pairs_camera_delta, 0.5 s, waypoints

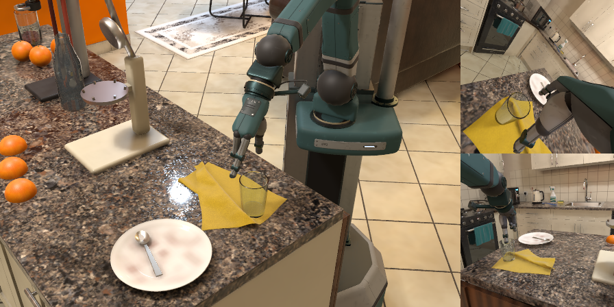R 35 16 1124, -6 85 52, -50 42 -76, 72, tips 15 -12 123, 15 105 124, 6 43 74. Camera 758, 0 -83 -56

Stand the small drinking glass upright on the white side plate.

position x=+21 y=+9 z=-25 rotation rx=-0.9 ry=-0.3 rz=-1.8 grip=+1 thumb thumb_x=+0 thumb_y=+0 thumb_z=+0 index index_x=+0 index_y=+0 index_z=+0 middle middle_x=+0 middle_y=+0 middle_z=+0
